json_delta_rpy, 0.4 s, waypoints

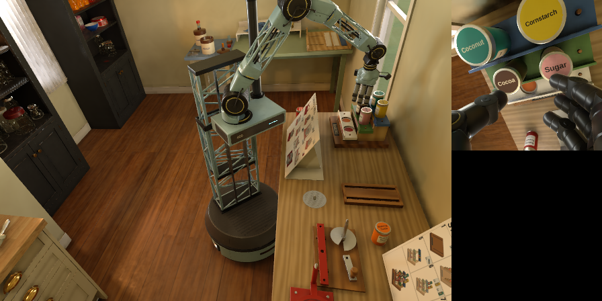R 313 635 250, -12 12 -99, 48 -86 -16, 65, tips 0 -39 176, 30 39 178, 0 49 179, -30 36 178. Base. Camera 1201 -567 1084, -71 29 -64, 47 87 -12

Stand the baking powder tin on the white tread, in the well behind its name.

{"arm": {"position": {"x": -148.9, "y": -3.1, "z": -5.5}, "rotation": {"roll": -1.7, "pitch": -3.9, "yaw": 17.2}, "thumb": {"thumb_x": 0.0, "thumb_y": 0.1, "thumb_z": 0.1}, "index": {"index_x": 0.0, "index_y": 0.0, "index_z": 0.1}, "middle": {"middle_x": 0.0, "middle_y": -0.4, "middle_z": 0.0}, "ring": {"ring_x": 0.0, "ring_y": 0.0, "ring_z": 0.1}}, "base": {"forward": 0.2, "left": 0.0, "turn_left": 0.0}}
